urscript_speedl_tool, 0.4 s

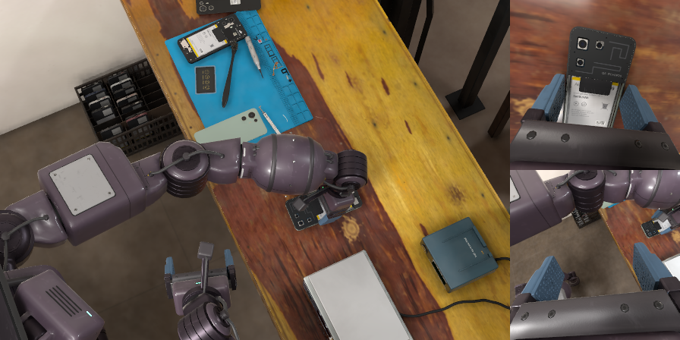R -141 1482 424, -12 60 79, 99 2 14, 94. L 99 1815 663, -32 94 -7, -36 -5 93, 75. Camera 2600, -3 92 38, 100 3 0

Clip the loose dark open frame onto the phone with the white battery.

speedl(in_tool([0.000, 0.000, 0.000, 0.00, 0.00, 0.00]), a=5) # right
rq_move(0) # right
speedl(in_tool([-0.005, -0.001, 0.013, 0.08, 0.00, 0.03]), a=5) # left
rq_move(78) # left
